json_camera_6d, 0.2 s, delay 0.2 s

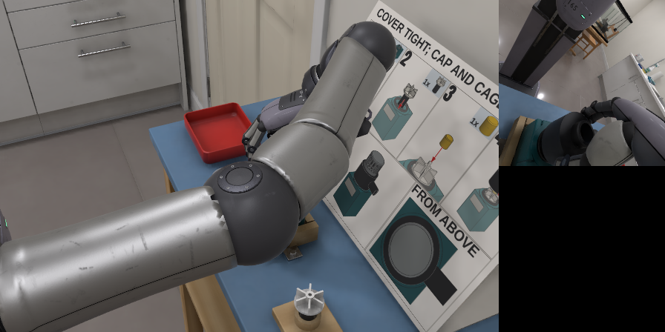R 43 -7 795, 0 76 65, -99 -10 11, 52, tips 13 8 105, 21 73 105, 5 72 105, -8 36 46. Base. Camera 649, 0 -76 -65
{"arm": {"position": [0.043, -0.007, 0.795], "rotation": [-0.152, 0.647, -0.747, -0.988, -0.100, 0.115], "gripper": 0.052, "thumb": [0.013, 0.008, 0.105], "index": [0.021, 0.073, 0.105], "middle": [0.005, 0.072, 0.105], "ring": [-0.008, 0.036, 0.046]}, "base": [0.000, 0.000, 0.000]}

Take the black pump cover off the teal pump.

{"arm": {"position": [0.056, -0.011, 0.769], "rotation": [-0.316, 0.621, -0.718, -0.949, -0.208, 0.237], "gripper": 0.037, "thumb": [0.015, 0.045, 0.095], "index": [0.019, 0.053, 0.103], "middle": [0.005, 0.054, 0.101], "ring": [-0.008, 0.036, 0.047]}, "base": [0.000, 0.000, 0.000]}
